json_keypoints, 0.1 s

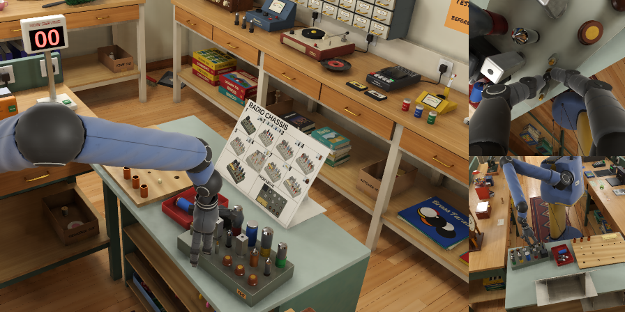R 150 -871 81, 22 2 -97, -97 7 -22, 35, tips 0 -14 174, 15 15 176, -15 72 178. Base. Camera -1026 -981 1127, 85 3 -53, 8 -99 6
{"arm": {"points": [122.8, -873.4, 197.9, 176.4, -872.7, 87.1, 123.2, -869.0, 74.9], "thumb": [0.0, -13.8, 174.4], "index": [15.2, 14.6, 176.0], "middle": [-15.2, 72.3, 178.2]}, "base": [0.0, 0.0, 0.000]}

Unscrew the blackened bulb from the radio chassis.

{"arm": {"points": [120.9, -882.4, 197.4, 165.3, -866.8, 85.2, 127.8, -876.2, 76.1], "thumb": [0.0, -3.6, 169.9], "index": [15.2, 6.1, 172.2], "middle": [-15.2, 72.3, 178.1]}, "base": [-0.1, 0.0, 0.000]}
